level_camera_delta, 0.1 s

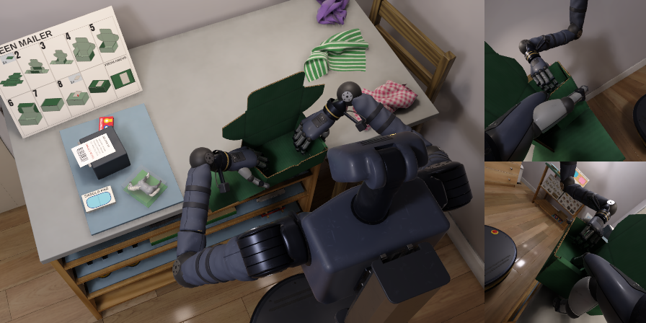R 222 1489 948, -6 100 -3, -88 -7 -48, 46, tips 15 16 125, 21 77 125, 4 78 126, -13 78 121, -27 80 110. L 39 1501 853, 28 96 6, -87 28 -40, 0, tips 88 -67 85, 21 -82 126, 9 -76 121, -14 -81 121, -33 -82 110. Base. Camera 2307, 0 86 52, 100 0 0

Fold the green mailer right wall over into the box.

R499501502500500500500t500500500i500500500m500500499r500500500l500500500 L499518498496500503500t499499500i498510500m500502500r500501500l500500500 B500500500
